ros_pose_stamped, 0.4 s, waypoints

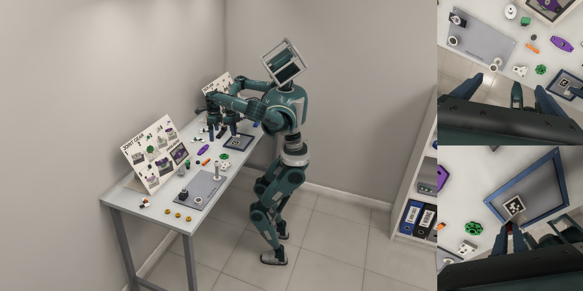R 323 -36 101, -18 12 -98, -56 -83 0, 12. L 376 277 265, 0 0 -100, 0 -100 0, 110. Base. Camera 27 1709 1096, 19 -83 -52, -98 -21 -3
right_pose: {position: {x: 0.3227, y: -0.0363, z: 0.1007}, orientation: {x: -0.951, y: 0.292, z: 0.102, w: 0.030}}
right_gripper: {position: 0.0117}
left_pose: {position: {x: 0.3764, y: 0.2765, z: 0.2653}, orientation: {x: -1.000, y: 0.000, z: 0.000, w: 0.000}}
left_gripper: {position: 0.1100}
base: {forward: 0.0000, left: 0.0000, turn_left: 0.000}

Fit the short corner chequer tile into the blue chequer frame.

right_pose: {position: {x: 0.2917, y: -0.0155, z: 0.0504}, orientation: {x: -0.894, y: 0.433, z: 0.102, w: 0.048}}
right_gripper: {position: 0.0000}
left_pose: {position: {x: 0.3764, y: 0.2767, z: 0.2651}, orientation: {x: -1.000, y: -0.001, z: -0.001, w: 0.000}}
